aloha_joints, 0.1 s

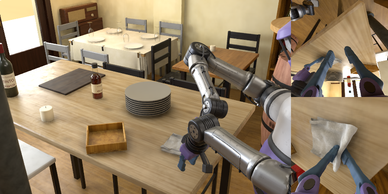R joints -61 147 68 127 89 -88 42, 402 -177 18, 29 -27 -92, -68 62 -40, 2. L joints 108 23 -96 98 -71 64 -171, 470 -21 69, 7 -42 -91, 91 40 -11, 30. Torso joints 281. Camera 738 739 711, -16 -88 -44, -98 19 -3
[1.881, 0.394, -1.682, 1.707, -1.237, 1.110, -2.993, 0.30, -1.057, 2.563, 1.190, 2.222, 1.557, -1.531, 0.738, 0.02, 0.281]

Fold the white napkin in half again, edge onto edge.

[1.881, 0.394, -1.682, 1.708, -1.237, 1.109, -2.992, 0.30, -1.054, 2.556, 1.195, 2.222, 1.565, -1.529, 0.731, 0.00, 0.281]
